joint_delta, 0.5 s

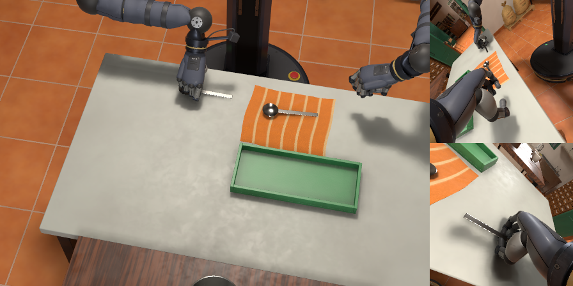R joints 72 39 -88 124 36 -90 90, 481 -106 -5, 1 0 -100, 100 -9 1, 1, tips 18 34 106, 19 57 107, 6 44 67, -10 40 59, -21 40 54. L joints 67 66 -60 82 118 -93 -81, 486 366 76, -1 -3 -100, 12 99 -3, 16, tips 17 -25 106, 17 -69 108, 6 -43 74, -10 -40 66, -22 -39 59. Torso joints 629. Base. Camera 1687 90 1616, -54 -7 -84, -11 99 -1

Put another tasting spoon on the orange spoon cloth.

R531487530505551470489499t501502499i500496499m500501497r499502498l500501498 L500500500499500500499499t500500500i499500500m500500500r500500500l500500500 B500500500
